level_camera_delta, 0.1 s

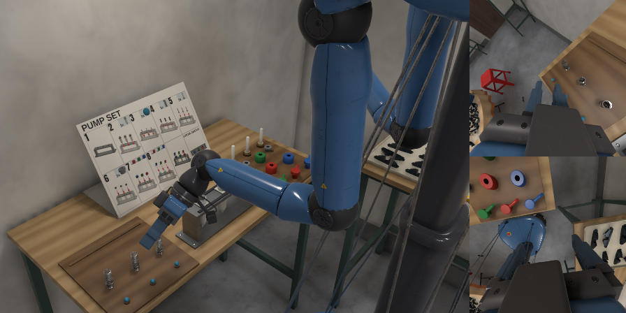R 364 728 1282, 0 100 0, 65 0 76, 94. L -184 750 768, -60 67 -43, -4 52 85, 24. Base. Camera 1710, 1 55 83, 100 -2 0

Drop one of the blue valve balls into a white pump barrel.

R500500500 L509512502502502482500 B500500500
